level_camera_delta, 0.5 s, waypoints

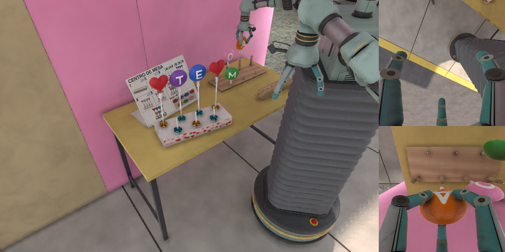R 340 753 1713, 0 100 0, -100 0 -8, 49, tips 0 -30 147, 28 16 147, -30 17 147. L 318 465 700, 0 100 -1, -7 1 100, 142, tips 0 82 146, 71 -41 147, -71 -41 147. Base. Camera 988, -3 66 75, 100 4 0

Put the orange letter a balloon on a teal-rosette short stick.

R433447332500503500485t500503499i496498499m506496498 L500500500t500500500i500500500m500500500 B500500500
